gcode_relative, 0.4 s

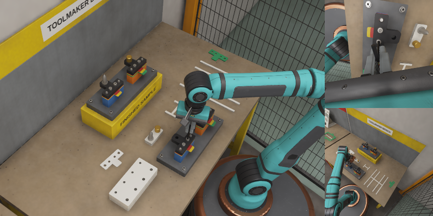R 350 165 158, 0 0 -100, 98 20 0, 6. Camera 147 1043 1292, 22 -62 -76, -91 -41 7

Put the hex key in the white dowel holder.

G91 G1 X-0.1 Y0.9 Z-1.0 A0.0 B0.4 C-6.0 S0.0
